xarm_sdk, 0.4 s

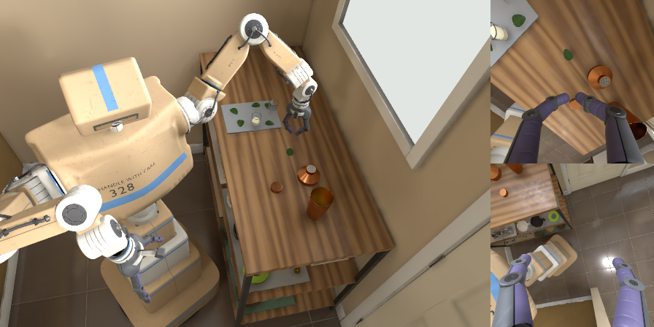R 386 -127 1271, 11 28 -95, 70 -71 -13, 126, tips 0 -74 146, 0 74 147. L 191 610 1086, 4 -1 -100, 91 41 4, 8, tips 0 13 145, 0 -12 145. Base. Camera 747 -218 2182, -41 42 -81, 65 76 7
right.set_servo_cartesian([386.1, -127.2, 1271.0, -172.4, -15.9, 42.6])
right.set_gripper_position(850)
right.move_thumb(0.0, -74.4, 146.1)
right.move_index(0.0, 73.6, 146.7)
left.set_servo_cartesian([191.3, 610.4, 1086.0, 177.9, 1.3, 114.5])
left.set_gripper_position(54)
left.move_thumb(0.0, 12.7, 145.1)
left.move_index(0.0, -11.9, 145.4)
base.move(0.0, 0.0, 0.0)

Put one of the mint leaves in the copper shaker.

right.set_servo_cartesian([385.4, -127.4, 1271.1, -172.5, -16.0, 42.6])
left.set_servo_cartesian([124.3, 646.6, 1053.7, 179.6, -16.1, 117.4])
left.set_gripper_position(316)
left.move_thumb(0.0, 31.7, 146.1)
left.move_index(0.0, -31.8, 146.9)
base.move(0.1, 0.0, 0.0)
